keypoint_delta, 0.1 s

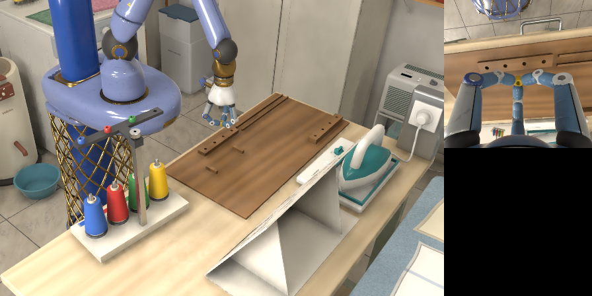R 31 841 1265, 1 100 0, 97 -1 26, 10, tips 0 -14 132, 12 8 132, -10 5 132. Base. Camera 916, 2 59 80, 100 -4 0

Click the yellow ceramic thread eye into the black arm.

R481465466508499503489500498t500506496i491494495m507497495 B500500500
